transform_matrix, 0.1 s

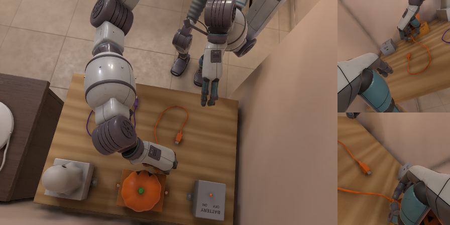R 876 75 34, 23 12 -96, -20 98 7, 0, tips 25 43 133, 28 69 136, 9 56 78. L 542 101 62, 14 8 -99, -87 -46 -16, 119, tips 21 14 152, 30 -130 154, 6 -130 154. Base. Camera 935 65 793, -31 -5 -95, -41 91 9
right matrix: -0.951 -0.203 0.233 0.876 -0.179 0.976 0.121 0.075 -0.252 0.073 -0.965 0.034; gripper: 0.000; thumb: 0.025 0.043 0.133; index: 0.028 0.069 0.136; middle: 0.009 0.056 0.078
left matrix: 0.467 -0.872 0.144 0.542 -0.884 -0.461 0.079 0.101 -0.002 -0.164 -0.986 0.062; gripper: 0.119; thumb: 0.021 0.014 0.152; index: 0.030 -0.130 0.154; middle: 0.006 -0.130 0.154
base: 0.000 0.000 0.000

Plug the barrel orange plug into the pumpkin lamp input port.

right matrix: -0.913 -0.204 0.353 0.880 -0.156 0.975 0.158 0.075 -0.376 0.089 -0.922 0.038; thumb: 0.025 0.053 0.128; index: 0.029 0.059 0.130
left matrix: 0.468 -0.872 0.145 0.542 -0.884 -0.461 0.080 0.101 -0.003 -0.165 -0.986 0.062
